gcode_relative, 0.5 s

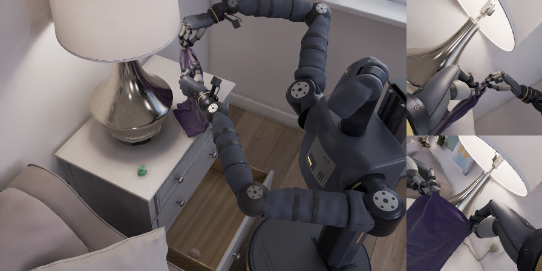R 389 -571 1058, 48 6 -87, 87 11 49, 0, tips 18 42 124, 25 52 126, 6 46 124, -10 43 56, -22 42 51. L 390 -437 1063, -42 -90 -8, -90 43 -8, 0, tips 14 -41 126, 25 -48 125, 6 -51 127, -10 -43 56, -22 -42 51. Camera 692 661 2007, -19 -63 -75, -96 28 1

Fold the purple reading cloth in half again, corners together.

T1 G91 G1 X21.4 Y-0.2 Z5.8 A0.1 B-2.1 C0.1 S0.0
T2 G91 G1 X22.4 Y0.5 Z2.7 A-0.7 B0.2 C0.8 S0.0
